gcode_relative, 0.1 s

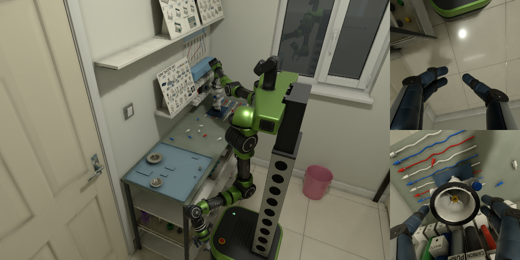R 587 -760 1034, 1 -1 -100, 27 96 0, 97, tips 0 -58 145, 12 56 146, -12 56 147. L 160 477 676, 0 0 -100, -94 35 0, 26, tips 0 22 146, 12 -21 146, -12 -21 146. Base. Camera -163 1215 1980, 37 -74 -56, -90 -44 0

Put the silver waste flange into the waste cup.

T1 G91 G1 X0.0 Y0.1 Z8.9 A0.0 B0.0 C0.0 S97.5
T2 G91 G1 X0.0 Y0.0 Z0.0 A0.0 B0.0 C0.0 S26.1
